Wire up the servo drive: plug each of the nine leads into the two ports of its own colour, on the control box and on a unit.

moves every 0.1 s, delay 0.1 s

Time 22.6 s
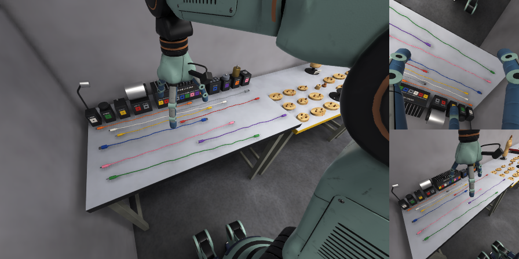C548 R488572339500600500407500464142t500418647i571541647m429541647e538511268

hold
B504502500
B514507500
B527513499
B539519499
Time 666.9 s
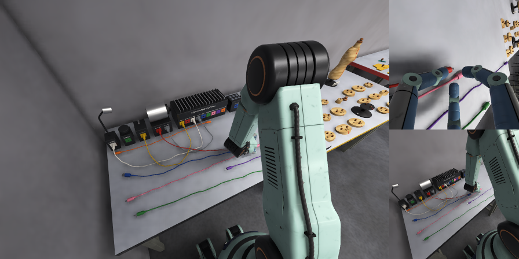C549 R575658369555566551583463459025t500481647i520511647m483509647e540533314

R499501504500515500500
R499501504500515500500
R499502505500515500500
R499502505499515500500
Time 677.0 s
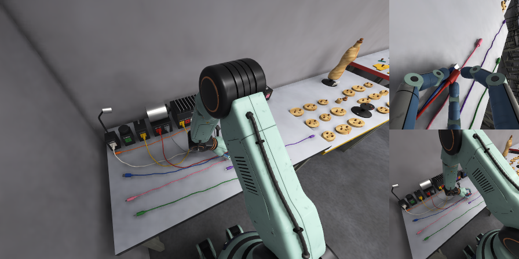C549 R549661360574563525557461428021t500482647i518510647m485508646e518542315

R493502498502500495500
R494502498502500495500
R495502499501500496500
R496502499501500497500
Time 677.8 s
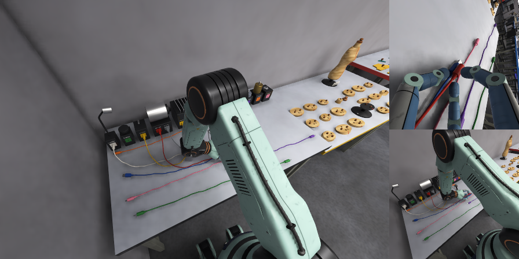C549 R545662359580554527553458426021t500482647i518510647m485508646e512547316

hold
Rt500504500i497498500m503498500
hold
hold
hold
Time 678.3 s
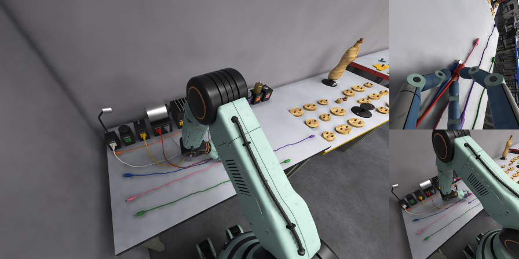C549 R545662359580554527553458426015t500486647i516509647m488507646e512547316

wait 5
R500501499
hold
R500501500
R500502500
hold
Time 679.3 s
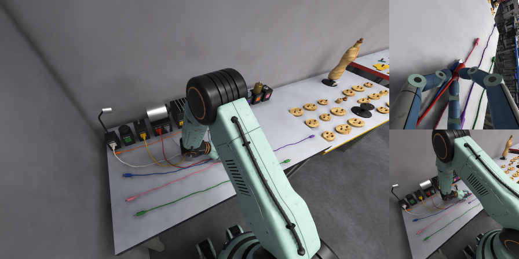C549 R545662359580554527553458426014t500486647i515509647m488507646e512547316

hold
hold
Rt500506500i492495500m505497500
hold
Ri493496500
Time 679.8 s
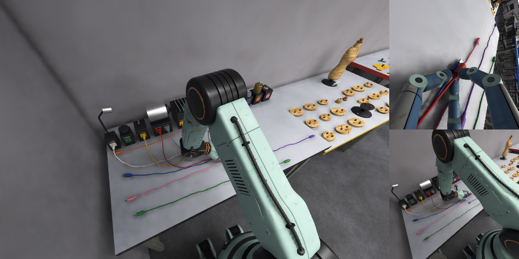C549 R545663358580554527553458426009t500489647i513507647m490506647e512547316

Rt500503499i489494497m504498499
Rt500505498i487493496m505497499
Rt500507497i487493495m507496498
Rt500508496m509495497
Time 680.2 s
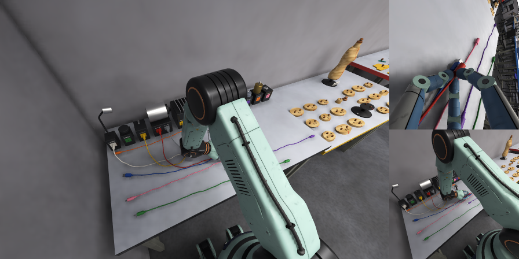C549 R545662359580554527553458426006t500490648i511506650m491505648e512547316

R500502500t500509495m510494495
Rt500510493m510493493
hold
hold
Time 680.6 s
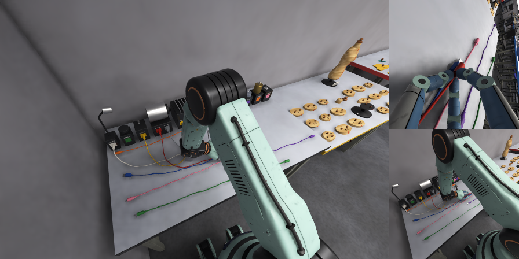C549 R545662358580554527553458426005t500491647i511506650m492505648e512547316

R500501500
R500499500
R500496500
R500493500500500499500
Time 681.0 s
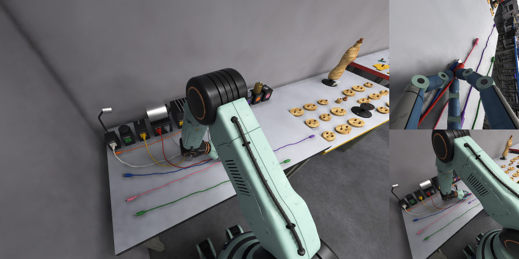C549 R545662358580554527553458426004t500490646i510505649m492504647e512547316

R499492500501500497500
R498492500502500495500t500502500m501499499
R498492499502500495500t500503501i491496496m502499499
R498493499501500496500t500504501i491495496m503498499
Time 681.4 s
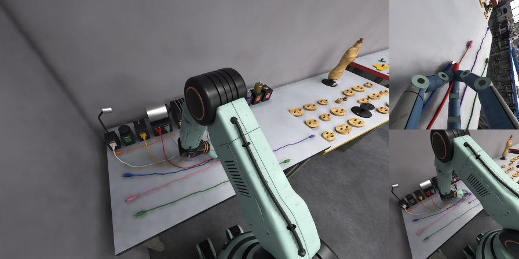C549 R544658358582549528551457426002t500490647i506503648m491505647e511546315

R498495499501500497500t500506500i490495495m505496497
R499498500501500498500t500506498i490494495m508494496
Rt500507496m510493494
R500500500500500499500
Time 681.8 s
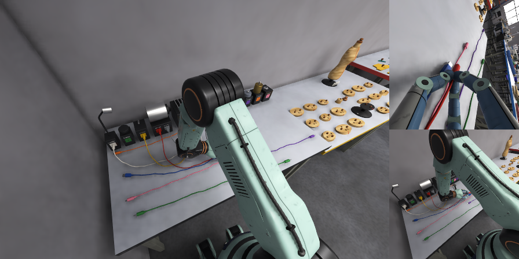C549 R544656358584546529549456425000t500492649i504503648m490505648e510547315

hold
hold
R499499500500499500500
R498498501500497500500
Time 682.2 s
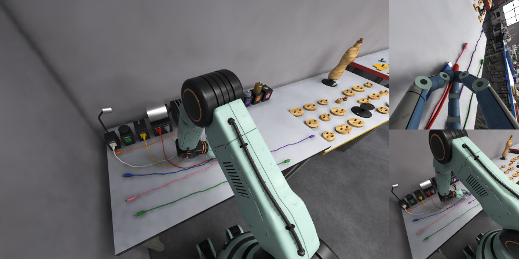C549 R544656358585545529549456425000t500491648i504503648m490505648e510547315

R497497503501494499500
R496496505502492499500
R495495506502489499500
R493494506502487499500
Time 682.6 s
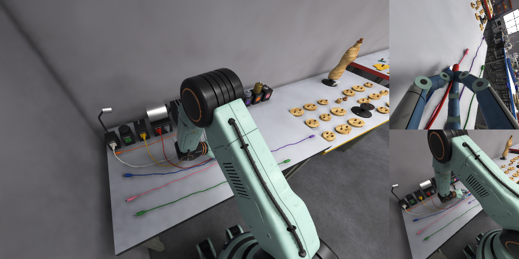C549 R542655360582543538556456430000t500491648i504503648m490505648e509546314

R493494506502487499500
R493494507502486498500
R492495508502486498500
R491496507502487499500
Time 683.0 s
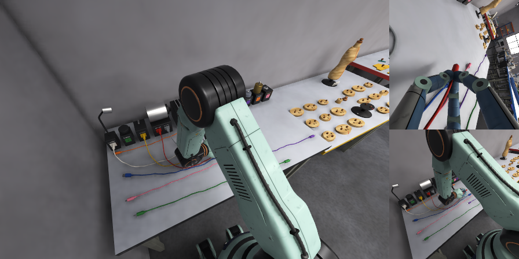C549 R539652363573540555568457441000t500491648i504503648m490505648e509543311

R490496507503486499500
R490497507503486498500
R489498506502487498500
R489498505502487498500
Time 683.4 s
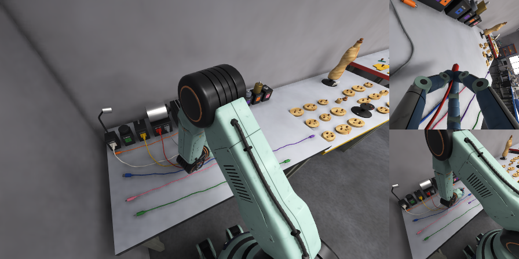C549 R534650367561536570578457455000t500491648i504503648m490505648e509542310

R488498505502486499500
R487499505502486499500
R488499506503486499500
R488498507503486498500
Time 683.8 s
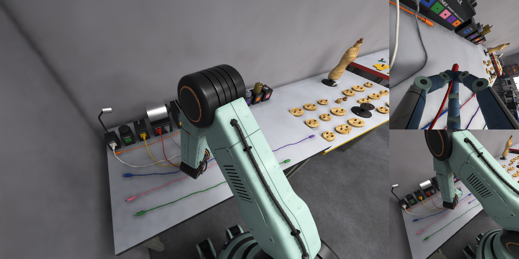C549 R528649370546533583585456470000t500491648i504503648m490505648e508543310

R488498506502487498500
R488498506502487499500
R487499507502486499500
R486499507503486498500
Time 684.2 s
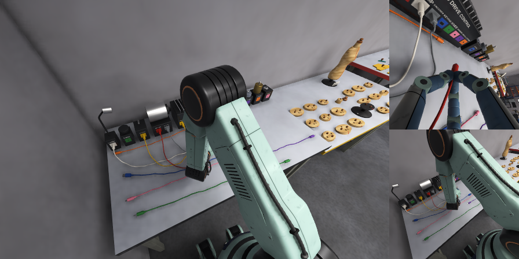C549 R522649373529529591588455486000t500491648i504503648m490505648e509544312

R487499507503486498500
R488499508502486499500
R488500508502486499500
R488502508502486499500
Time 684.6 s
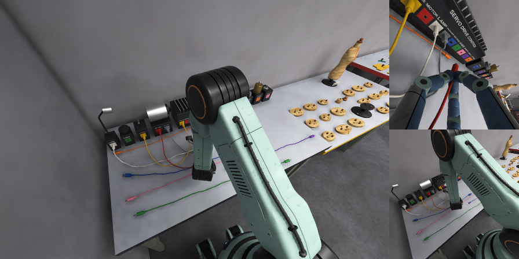C549 R516648376510525596588453503000t500491648i504503648m490505648e512545315

R487502509502486499500
R487501510503486498500
R488501510503487498500
R488502510502486499500
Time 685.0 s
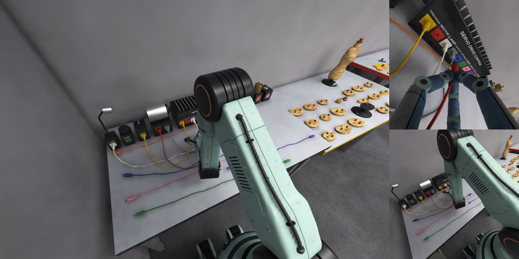C549 R509649380491522597585450519000t500492648i504503648m490505648e516548319

R487502510502486499500
R488502511502486498500
R488502512502486498500
R489504512502487499500
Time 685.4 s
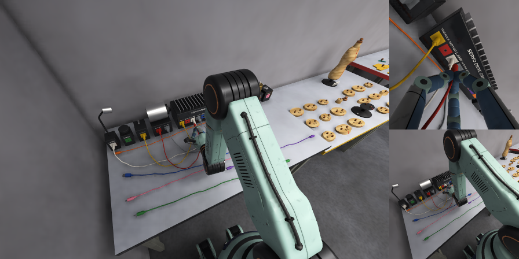C549 R503649385471519594578448534000t500492648i504503648m490505648e521550323

R491510511502489499500
R493515510501491499500
R494514510501494500500
R495510511500497500500
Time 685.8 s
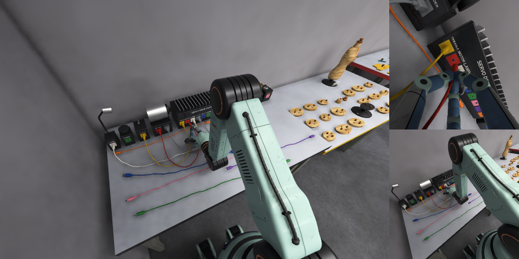C549 R499654390458517589571446544000t500492648i504503648m490505648e525556327

R496505509
R497503505500499500500
R499501502
hold
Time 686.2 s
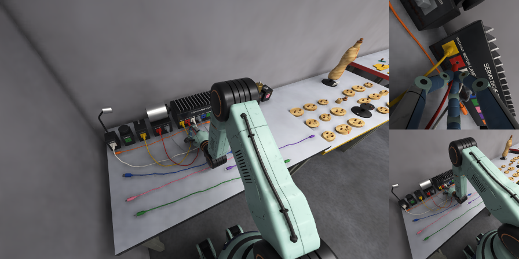C549 R497657393456517588570446546000t500492648i504503648m490505648e526559329

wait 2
R499499500501500500500
R498499499503500501500
R497500499
R498500500502500501500
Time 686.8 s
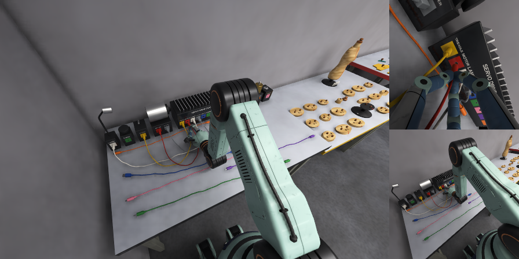C549 R497656393456515588571445545000t500492648i504503648m490505648e526560330

hold
R500500500
hold
hold
R499500501
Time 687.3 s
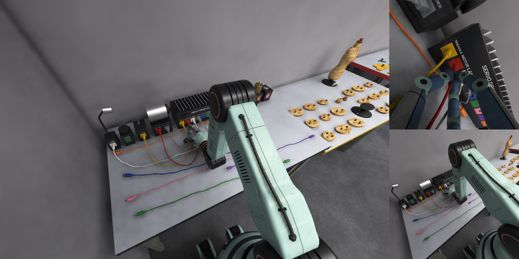C549 R496656393456513589571445544000t500492648i504503648m490505648e525561330

R499499502
hold
R500500502
R499501502
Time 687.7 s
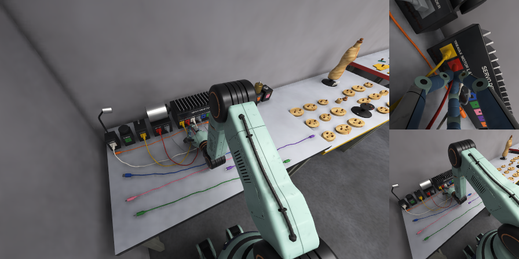C549 R496656393456513589571445544000t500492648i504503648m490505648e525561330

R499501502
R500501502
hold
R500500501
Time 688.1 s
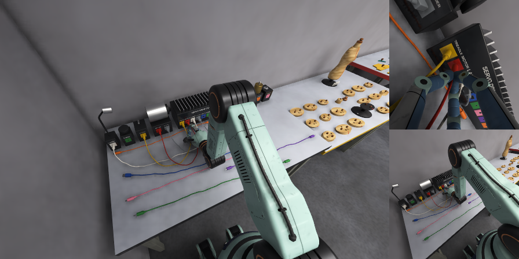C549 R496656394456513589571445544000t500492648i504503648m490505648e525561330

hold
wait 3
R501500501
R501501502
hold
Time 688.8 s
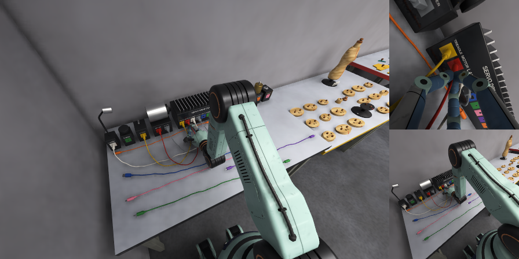C549 R496656395456513589571445544000t500492648i504503648m490505648e525561330

R500500502
R499500502
hold
R500500501
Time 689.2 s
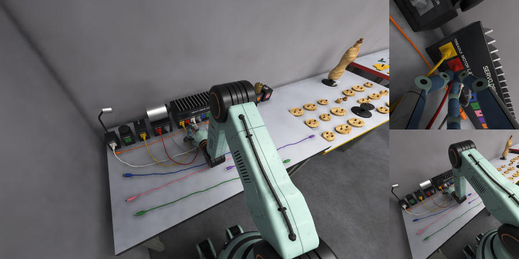C549 R496656395456513589571445544000t500492648i504503648m490505648e525562330

Rt500501498m505499498
Rt500501496m508499496
Rt500502495m511498495
R499500500t500504495m513498493
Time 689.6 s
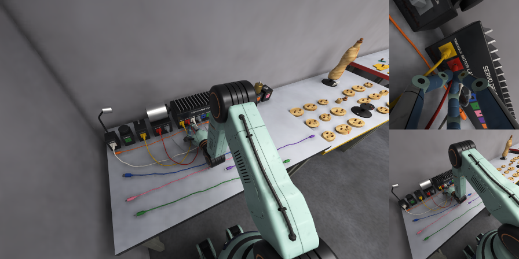C549 R496656396456513589571445544000t500490646i503501648m490504648e525562330

R498500500t500507496m515497492
R498500501t500506499m508496495
R498500501t500503502m500497500
R499499502t500501502m497497501
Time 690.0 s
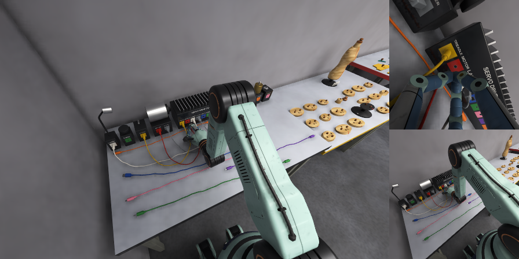C549 R495656396456513589571445544000t500492645i502500647m497507645e525562330

R499499503m497497501
R499500503t500501500
R499501503
hold
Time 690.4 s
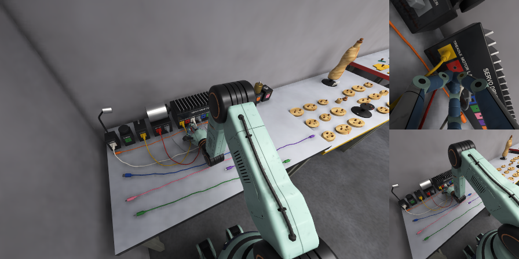C549 R495656397456513589571445544000t500491647i501501647m492505647e525562330

R500500501
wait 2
R500500500499500500500
R501499499497501499500
R501497497494501498500
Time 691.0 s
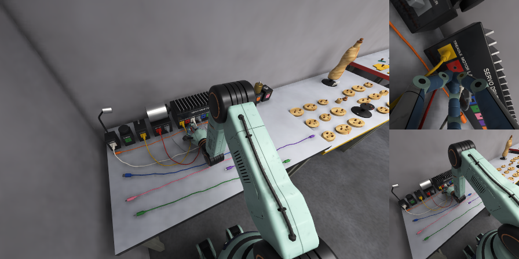C549 R495656397456514589571445544000t500491647i501500647m492505647e525561330

R501497496492501497500
R502496496489501496500
R502496496487502496500
R502497495486502496500
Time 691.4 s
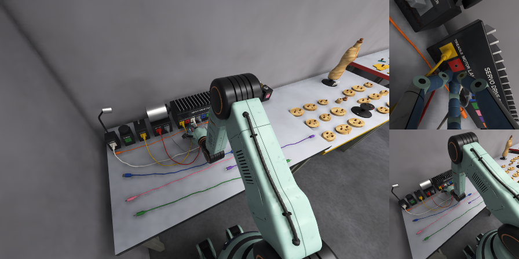C549 R496655396458526587570448549000t500491647i501500647m491505647e525553326

R502499496486501495500
R502499497486501495500
R502499498486502495500
R501500498488502496500
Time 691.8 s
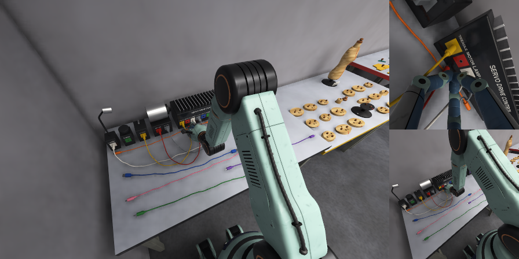C549 R497655394463546580568454558000t500491647i501500647m491505647e527543319

R500500499491501497500
R500500500494501498500
R500500499496501499500
hold
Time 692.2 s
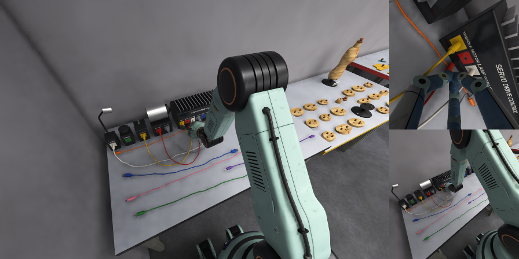C549 R497655393467559574567459562000t500491647i501500647m491505647e527538315

hold
hold
Rt500492500i509505501m494503500
hold
Rm495503499
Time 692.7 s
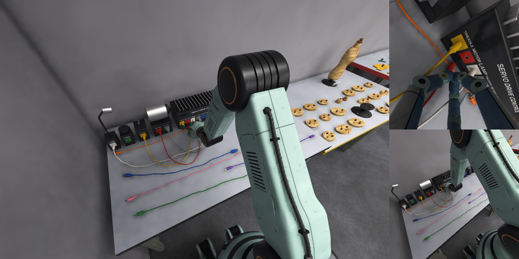C549 R497655393467560573567460563000t500489647i502501647m490506647e527538315

Ri509505500
Ri509505500
Ri509505499
Ri507504499
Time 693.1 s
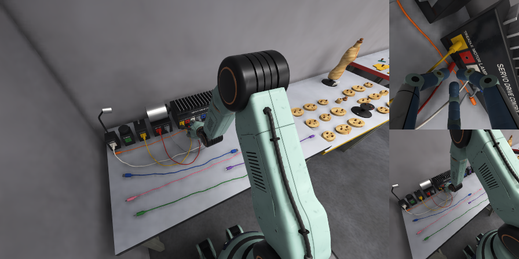C549 R497655393467560573567460563016t500483647i513507647m486508646e527538315

Ri504503500
hold
hold
R500501501500499500500
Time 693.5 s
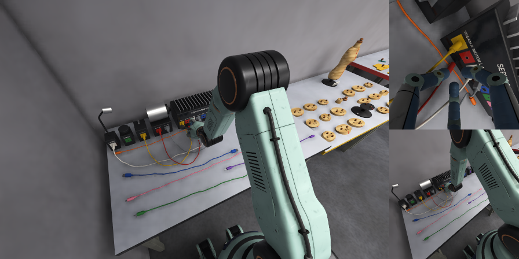C549 R497655393467560573567460563022t500483647i519511647m486508646e527538315

R501502502
R501503503
R501504504501499500500
R501506504501498500500
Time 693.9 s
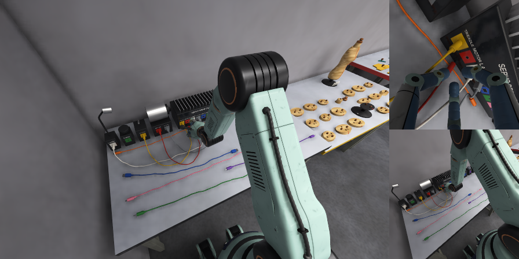C549 R497656394466560573566460563022t500483647i519511647m486508646e528538316

R501507504501498500500
R500507503502498501500
R500508503502498501500
R500508502
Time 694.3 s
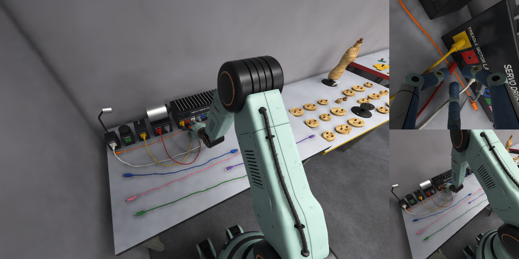C549 R497659395464558573565459564022t500483647i519511647m486509646e528541319

R500508502500499500500
R499507502
R499505502
hold
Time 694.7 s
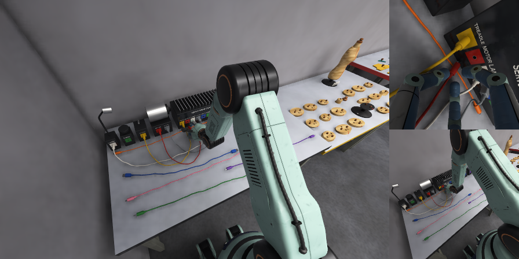C549 R497662396463557573564459565021t500483647i519511647m487509646e528544321

R500503500
hold
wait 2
Rt500503500i497498500m501498501
hold
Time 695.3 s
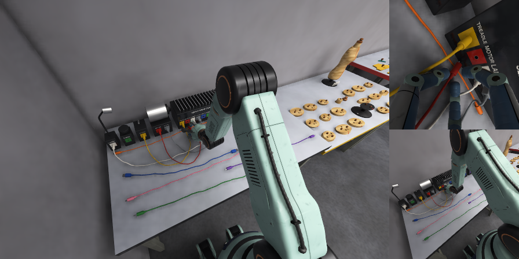C549 R497663396463558573564459565021t500483647i519511647m488509646e528545322

hold
hold
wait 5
R500501501
R500502501
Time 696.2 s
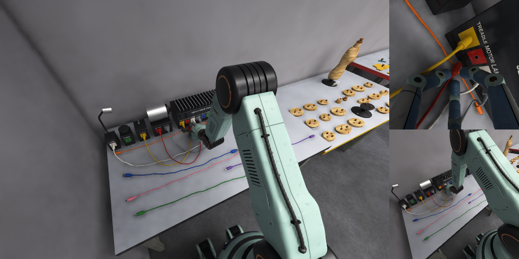C549 R497663396463558573564459565015t500486647i516510647m489508646e528545322

R500503501
R500504500
hold
hold
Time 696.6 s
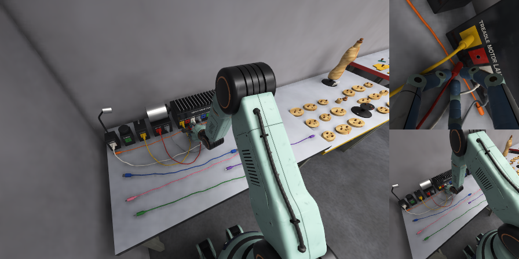C549 R497664396463557573564459565014t500487647i516510647m491508646e528546322

Rt500500499
hold
Rt500499500
R500500501
R500499501
Rt500499501
R500499500
hold
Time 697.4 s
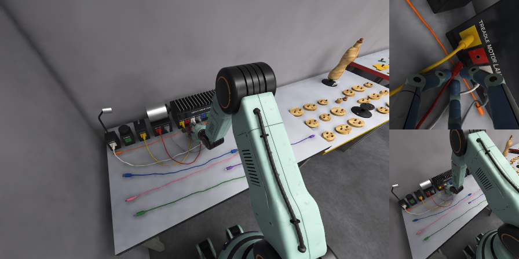C549 R497664396463558573564459565014t500486647i516510647m490508646e528546322

Rt500501500
hold
hold
Rt500495500i503502500m493502501
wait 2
